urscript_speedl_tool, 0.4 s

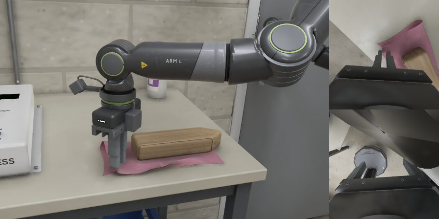R 418 352 1281, 0 100 0, 45 0 90, 110. L -77 353 603, 0 100 0, 39 0 92, 12. Camera 1207, 2 37 93, 100 -6 0

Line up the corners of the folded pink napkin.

speedl(in_tool([0.000, 0.000, 0.000, 0.00, 0.00, 0.00]), a=5) # right
rq_move(0) # right
speedl(in_tool([-0.003, -0.001, 0.000, 0.00, -0.01, -0.60]), a=5) # left
rq_move(227) # left
